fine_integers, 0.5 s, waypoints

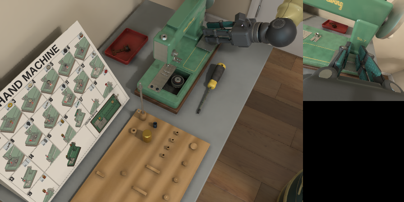R 776 -224 90, 89 -21 -41, -23 -97 0, 23. Base. Camera 727 605 840, 17 -54 -82, -96 -29 -1
77594,-22382,9000,25245,-2903,16304,2341,0,0,0

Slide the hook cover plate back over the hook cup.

81403,-6319,9750,25436,-2806,15775,1519,8,1,-3
